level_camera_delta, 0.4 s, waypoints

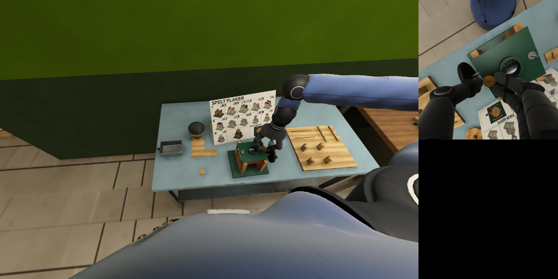R 290 706 411, 0 100 0, -90 0 45, 21, tips 0 -22 176, 15 21 178, -15 21 178. Base. Camera 886, 0 84 54, 100 0 0

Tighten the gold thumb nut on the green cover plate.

R501500502500411499501t500500500i500500500m500500500 B500500500
